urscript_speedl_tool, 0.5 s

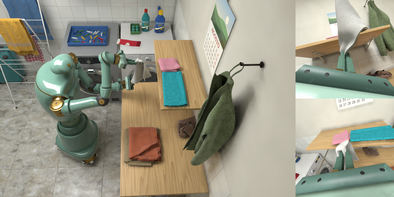R -54 1079 1130, 90 37 23, 24 0 -97, 7. L -29 1340 1197, 81 -56 -17, 13 45 -88, 3. Base. Camera 2450, 3 80 60, 100 -3 0

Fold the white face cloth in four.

speedl(in_tool([-0.046, 0.060, -0.004, 0.10, 0.00, -0.04]), a=5) # right
rq_move(240) # right
speedl(in_tool([0.034, -0.038, 0.011, -0.26, -0.10, 0.42]), a=5) # left
rq_move(254) # left
set_base([0.000, 0.000, 0.000])
